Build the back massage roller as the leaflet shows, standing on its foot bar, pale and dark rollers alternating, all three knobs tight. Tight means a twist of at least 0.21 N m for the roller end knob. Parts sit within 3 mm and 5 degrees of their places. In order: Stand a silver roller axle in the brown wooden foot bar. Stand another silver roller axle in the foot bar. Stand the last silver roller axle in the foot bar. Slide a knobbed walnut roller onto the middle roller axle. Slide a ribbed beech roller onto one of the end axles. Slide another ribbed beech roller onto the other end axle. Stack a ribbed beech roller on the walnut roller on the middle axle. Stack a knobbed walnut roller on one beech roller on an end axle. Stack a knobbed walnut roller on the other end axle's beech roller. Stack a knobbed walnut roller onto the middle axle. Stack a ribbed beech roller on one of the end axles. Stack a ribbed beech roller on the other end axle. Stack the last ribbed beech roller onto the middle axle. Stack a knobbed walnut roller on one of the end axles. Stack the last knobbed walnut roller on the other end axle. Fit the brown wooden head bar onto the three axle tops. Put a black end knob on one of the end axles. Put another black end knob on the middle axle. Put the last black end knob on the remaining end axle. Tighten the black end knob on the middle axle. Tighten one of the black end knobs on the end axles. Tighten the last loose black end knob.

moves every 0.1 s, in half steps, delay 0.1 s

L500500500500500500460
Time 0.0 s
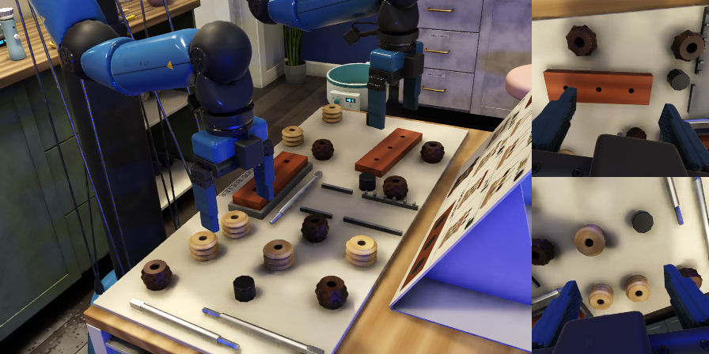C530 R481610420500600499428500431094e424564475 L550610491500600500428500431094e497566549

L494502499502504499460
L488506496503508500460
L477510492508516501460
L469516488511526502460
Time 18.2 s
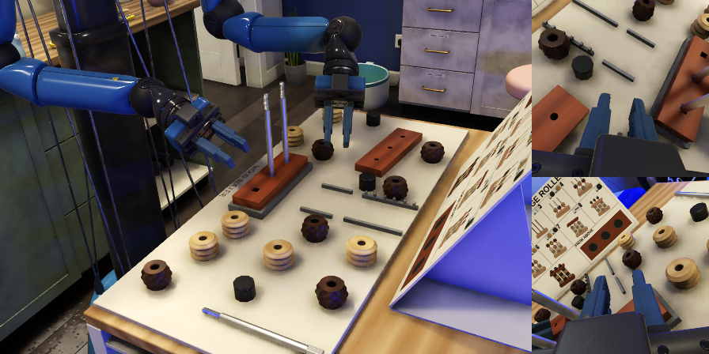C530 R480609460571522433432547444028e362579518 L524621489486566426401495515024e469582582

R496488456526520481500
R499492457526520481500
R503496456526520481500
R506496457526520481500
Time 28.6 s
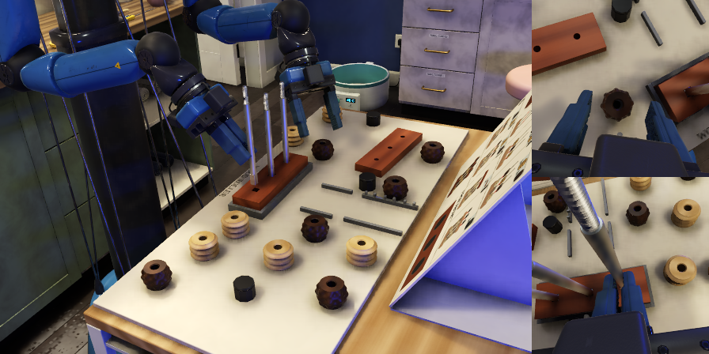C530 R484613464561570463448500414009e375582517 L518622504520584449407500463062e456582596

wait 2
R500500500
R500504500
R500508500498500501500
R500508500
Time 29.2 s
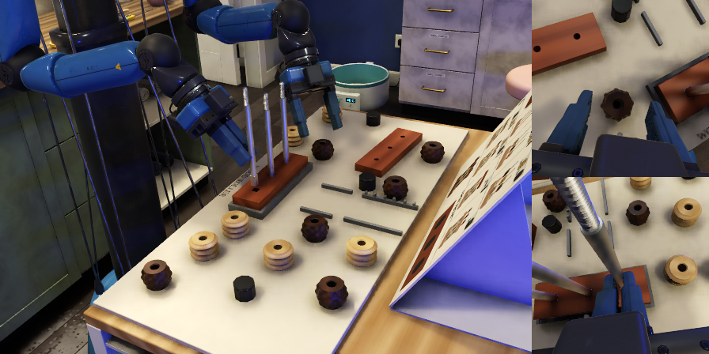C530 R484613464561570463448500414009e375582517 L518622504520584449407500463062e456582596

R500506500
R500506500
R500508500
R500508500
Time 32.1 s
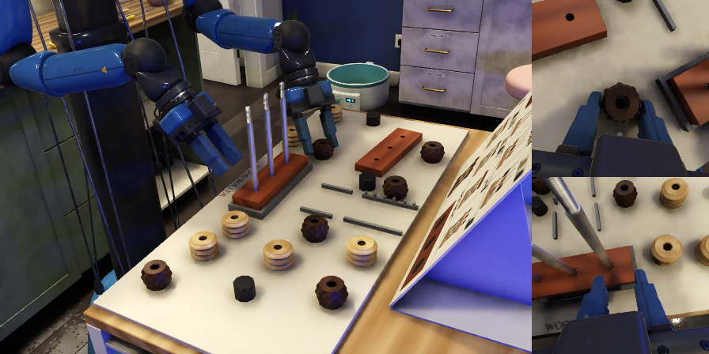C530 R476616465558573463448499415032e370581520 L518632505520584449407500463044e455582596

R501490416506488518500 L500498500500500500490
R526504415506484515500 L502488499
R544516417505482511500 L502474499
R555522422506482505500 L504452499502496499500
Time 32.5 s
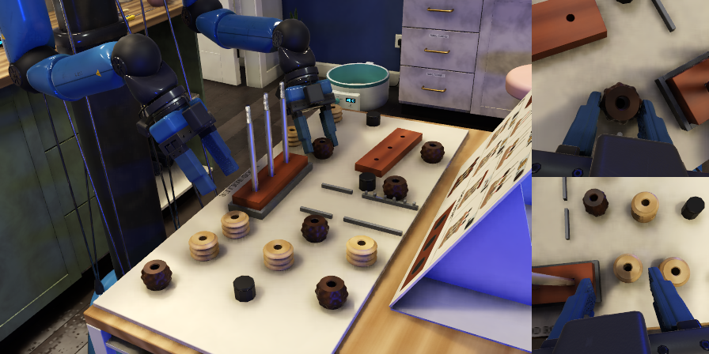C530 R474614446549582471456495410062e385583513 L518631505520584449407500463044e455582596

R559524424504484502500 L506430498502492496500
R559522428502486499500 L505412497504486495500
R554518437503488498500 L505404494503478493500
R541514454503492498500 L500398486498472494500
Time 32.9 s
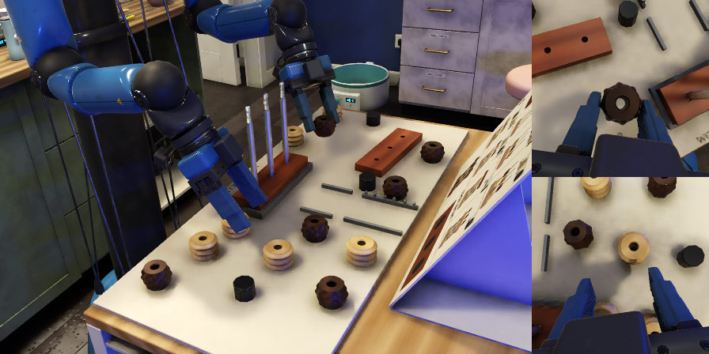C530 R485619430550584480467497406062e401580496 L519619504524584451409502459044e457582595

R526510471500496497500 L491396477495468496500
R514506488 L478402466489468498500
R503500498500500500500 L466410456484468502500
R500498500 L450422447483468504500
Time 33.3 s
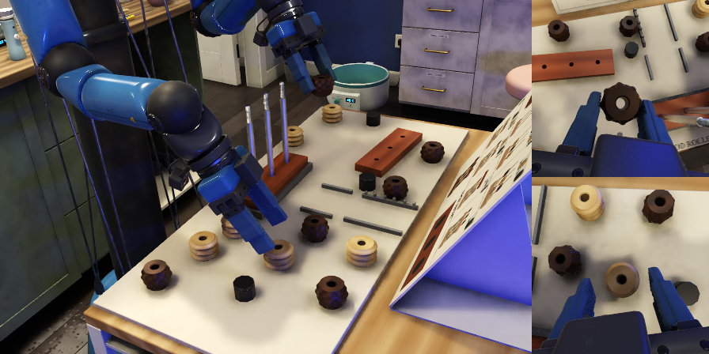C530 R493622421553584484472500404062e408576489 L518597501537582456420504440044e462583589

L439436442486470508500
L435456436489474508500
L431476431495476506500
L435496440500480503500
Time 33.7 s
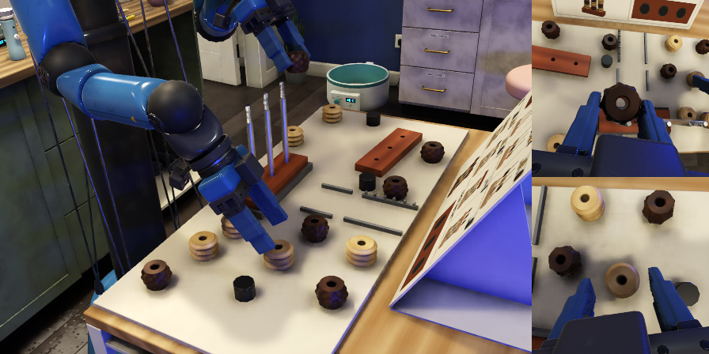C530 R494622421553584485472500404062e408576488 L504580487545578457439493421044e465582575

L446510455501486502500
L466514473503494500500
L487512489503498500500
L498506497
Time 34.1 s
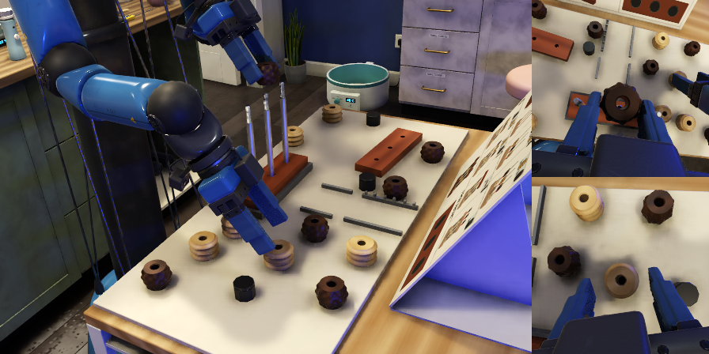C530 R493622421553584485472500404062e408576488 L492581476549579464448493415044e463580564

L500502500
hold
hold
hold
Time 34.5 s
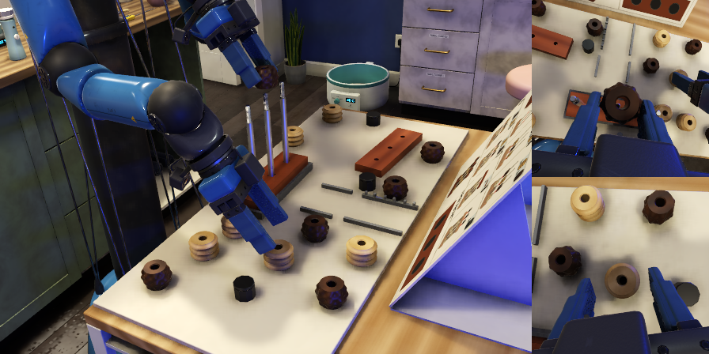C530 R494622421553584484472500404062e408576488 L492582476549579464449493415044e463579564

L498502501
L500506503
L498508504
L498510504
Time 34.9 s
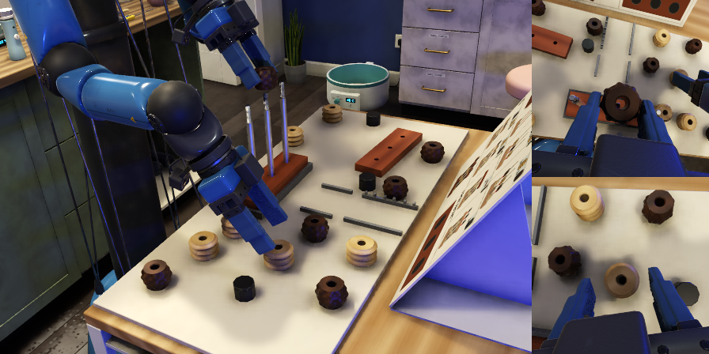C530 R494622421553584485472500404062e408576488 L492582476549579464448493415044e463580564

L498510501
L500508500
L498508501
L498510501
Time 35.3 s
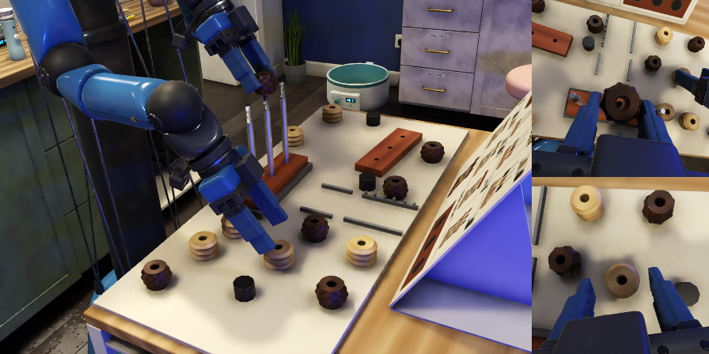C530 R494622421553584484472500404062e408576488 L492585477549579464448493415044e463580566

L498510501
L500510503
L500508503
L501508502
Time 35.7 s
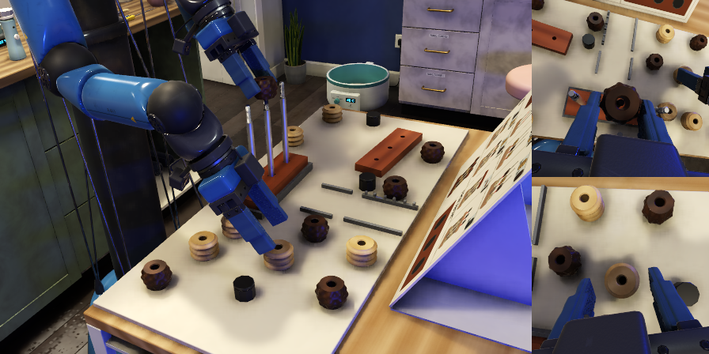C530 R494622421553584485472500404062e408576488 L491587477549579464449493415044e463580567

L501508502
L500510503
L498510504
L498510504
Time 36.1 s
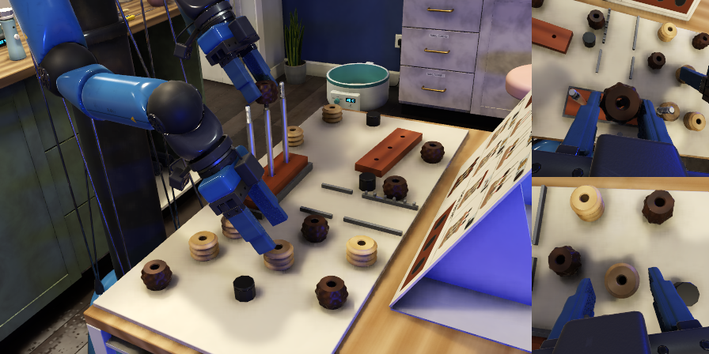C530 R494622421553584485472500404062e408576488 L492589477549579464448493415044e463581569

L500510503
L500510503
L500510503
L498508501
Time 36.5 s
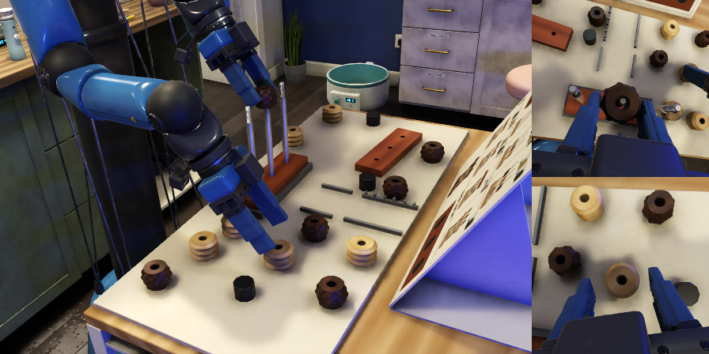C530 R494622421553584485472500404062e408576488 L491592478549579464448493415044e463581570

L497508500
L499508498
hold
hold
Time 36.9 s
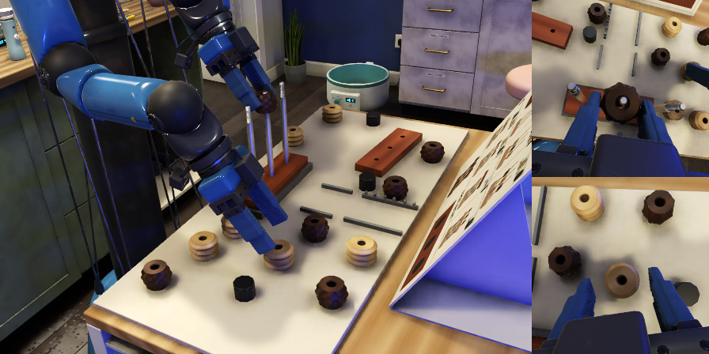C530 R494622421553584485472500404062e408576488 L491594478549579464448493415044e463581571

hold
R498512501 L502504499504500502500
R497524500 L503508498507500503500
R497536500 L503516493510500503500
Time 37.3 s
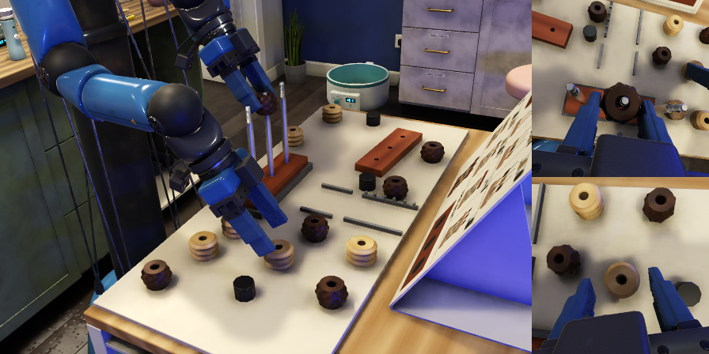C530 R493624421553584485472500404062e408576488 L491594478548581466449494414044e463581571

R498540501 L503526493512500504500
R501532502 L502544496510500503500
R501518502500500500460 L502564499506500501500
R501506502500500500460 L500580500
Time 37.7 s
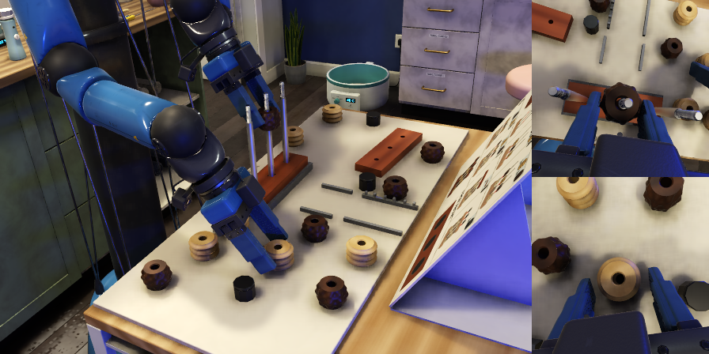C530 R493632421553584485472500404062e408576488 L492603476547584472449500414044e463580568

R501500502500500500460 L498584501
R500500500500500500460 L500576503
R498500501500500500460 L500564503
R498500501500500500490 L498542501
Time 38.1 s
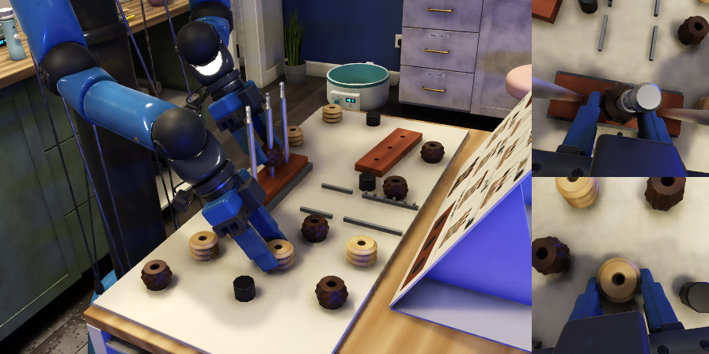C530 R494632421553584485472500404043e408576488 L492618476547584472449500414044e463581572

R500500500500500500490 L498522501500500500514
R500500500500500500490 L498508501500500500508
hold
hold
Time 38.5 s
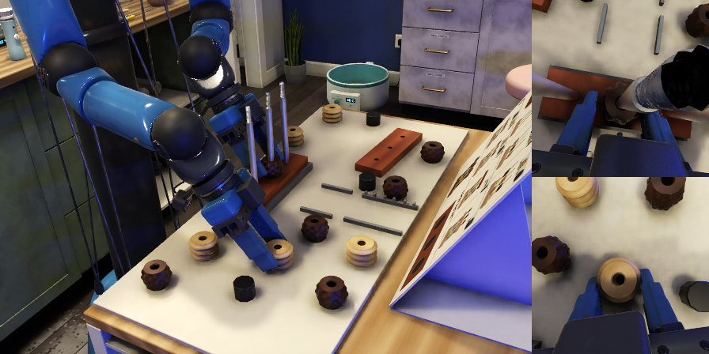C530 R493632421553584485472500404043e408576488 L492625477547584472449500414057e463581573

hold
hold
R500498500
R500490500
R501476502
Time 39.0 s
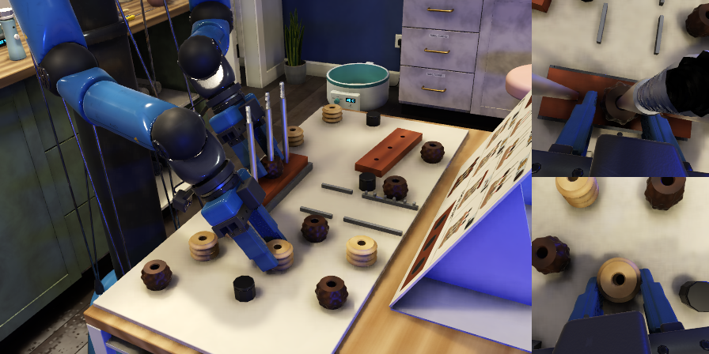C530 R493632421553584485472500404043e408576488 L492625477547584472449500414052e463581573

R500458507500496500500
R499442516500492500500 L498498501
R498430531500486500500 L492492506
R497424544500480500500 L481486511
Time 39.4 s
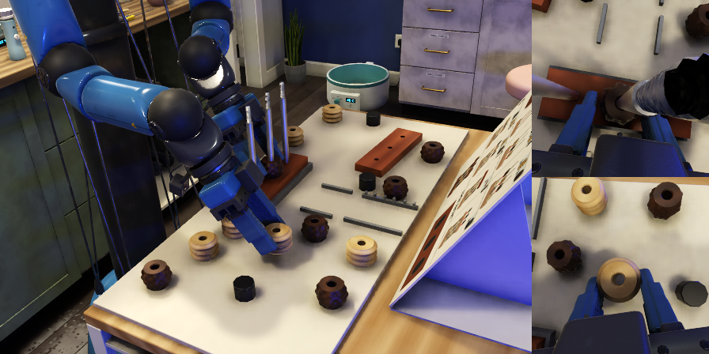C530 R493625422553584486474500403043e407577489 L492625477547584472449500414052e463581573

R496418552499476498500 L469478522
R492412555500474497500 L467474533501502502510
R488410555499474496500 L481478553504508502500
R483414556501474494500 L503484569504514502500
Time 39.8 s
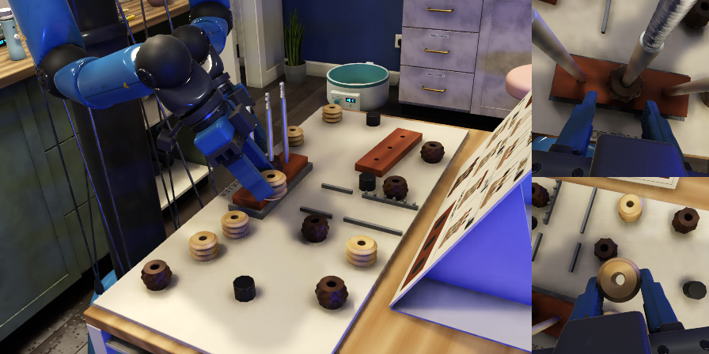C530 R492605434556583494491499400043e406578492 L486620481546584472448500415052e462582577

R480418561501474494500 L525492583504520502500
R480424566500472493500 L539498593504524502500
R483438576501470492500 L547500594501526502500
R484452580503468493500 L548502588497526500500
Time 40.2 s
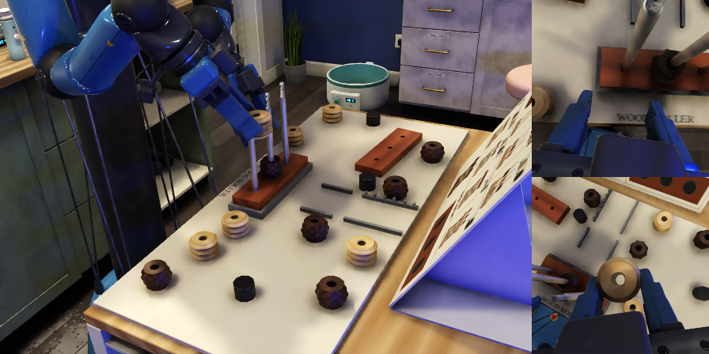C530 R488587447559580505511498401043e404579494 L491618499540586468436502423062e462582596

R485476572502472496500 L545510581496524498500
R488498555503480498500 L538518571495522496500
R492508530503488498500 L530518552495516496500
R497508510 L522514534498510497500
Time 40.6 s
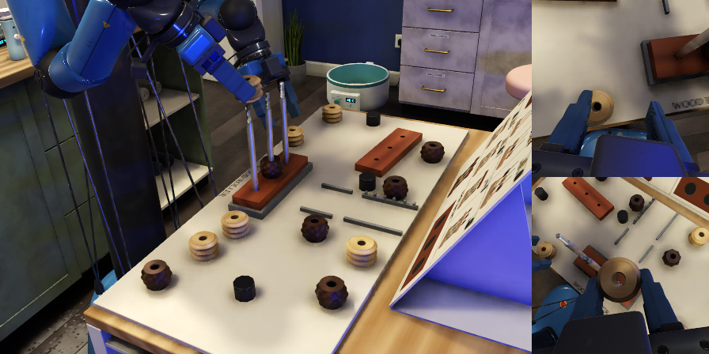C530 R485581463560578518530499405043e401580497 L501620517534585458423500437062e451578615

R500504500 L512508516
hold
hold
hold
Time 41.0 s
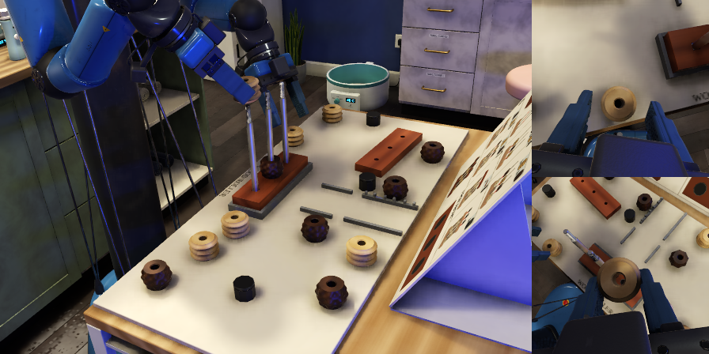C530 R485582464560577520532499405043e401580498 L504622522533584456420500440062e446576618

hold
R497502500
R498508497
R498510497
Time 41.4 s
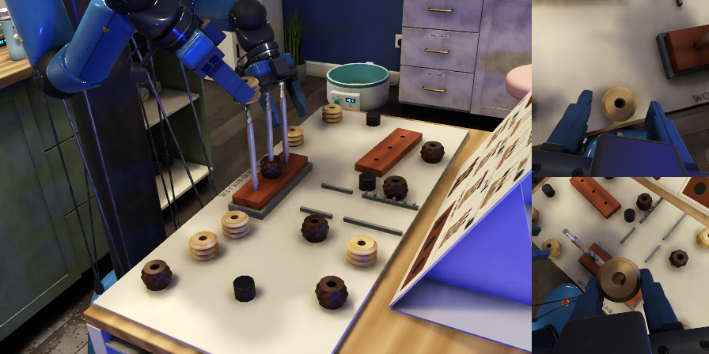C530 R484583464560577520532499405043e400580498 L504622522533584456420500440062e446576618

R498510497498500501500
R500510497
R500510500
R498510501
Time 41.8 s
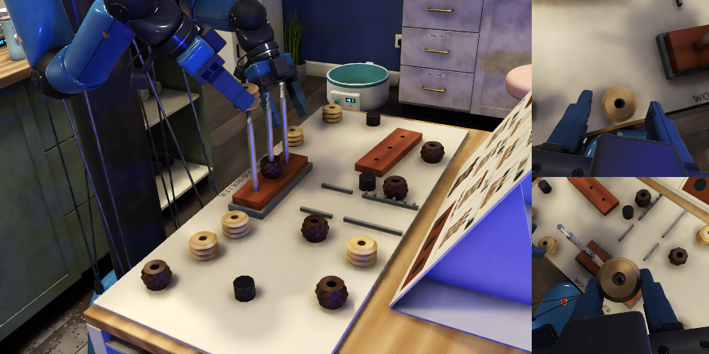C530 R484585463560578519532499405043e400580499 L504622522533584456420500440062e446576618

R498510501
R498508501
R498508501
R497510500
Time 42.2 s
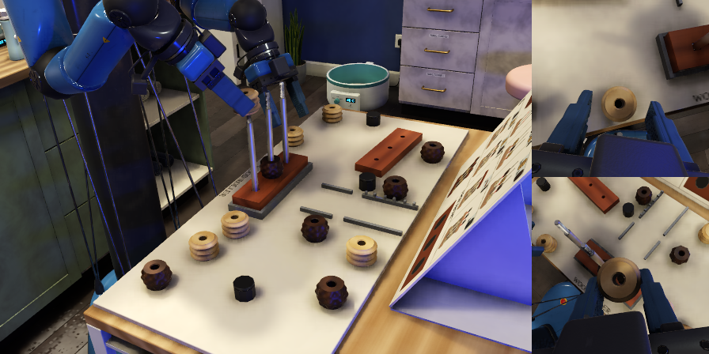C530 R484587463560578519532499405043e399581500 L504622522533584456420500440062e446576618

R497510500
R497510500
R499510498
R499510498
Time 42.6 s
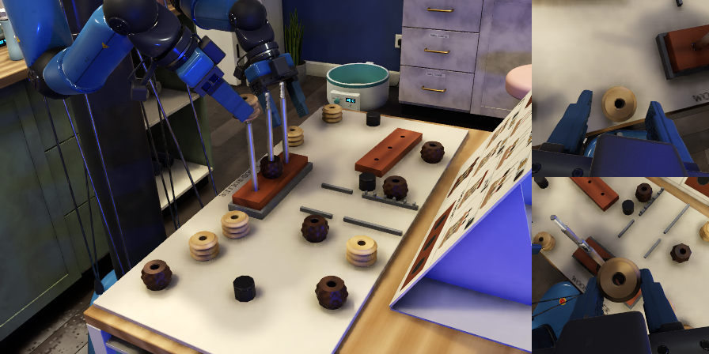C530 R484590463560578519532499405043e398581501 L504622522533584456420500440062e446576618

R497510500
R498510501
R500508500
R500508500
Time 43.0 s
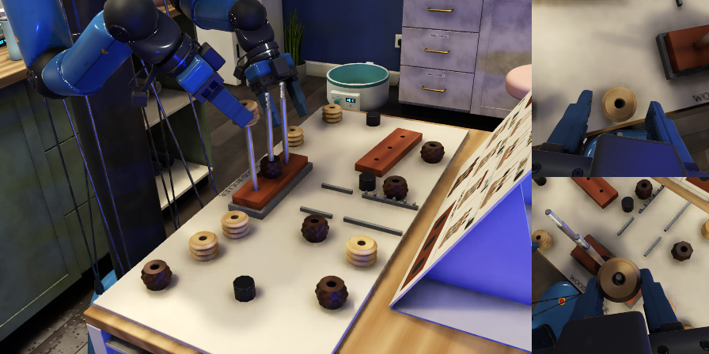C530 R483592463560578519532499405043e397581501 L504622522533584456420500440062e446576618

R498508501
hold
hold
hold
R502502499500500503500 L500512500
